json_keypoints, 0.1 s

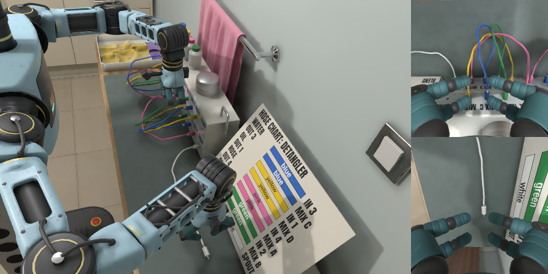R 420 -380 886, 0 1 -100, 100 1 0, 24, tips 19 -20 109, 19 20 109, -19 20 109, -19 -20 109. L 456 36 962, 1 0 -100, 5 100 0, 24, tips 19 20 109, 19 -20 109, -19 -20 109, -19 20 109. Base. Camera 224 -723 1590, 31 65 -69, 93 -34 10
{"right": {"points": [420.7, -381.1, 1006.2, 398.4, -380.4, 886.3, 442.4, -380.1, 886.2], "thumb": [18.6, -20.0, 109.0], "index": [18.6, 20.3, 109.3], "middle": [-18.6, 20.3, 108.9], "ring": [-18.6, -20.3, 109.3]}, "left": {"points": [453.9, 36.9, 1082.3, 456.6, 58.4, 962.2, 454.6, 14.6, 962.3], "thumb": [18.6, 19.9, 108.8], "index": [18.6, -20.1, 109.1], "middle": [-18.6, -20.0, 108.8], "ring": [-18.6, 20.0, 108.9]}, "base": [0.0, 0.0, 0.000]}

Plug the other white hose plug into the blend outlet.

{"right": {"points": [423.2, -378.9, 993.4, 401.0, -378.0, 873.5, 445.1, -377.7, 873.4], "thumb": [18.6, -20.4, 109.0], "index": [18.6, 20.8, 108.8], "middle": [-18.6, 20.6, 108.8], "ring": [-18.6, -20.9, 108.6]}, "left": {"points": [425.1, 80.2, 1099.8, 425.9, 101.8, 979.8, 424.6, 58.1, 979.9], "thumb": [18.6, 19.8, 108.7], "index": [18.6, -20.1, 109.0], "middle": [-18.6, -19.9, 108.7], "ring": [-18.6, 20.1, 108.8]}}
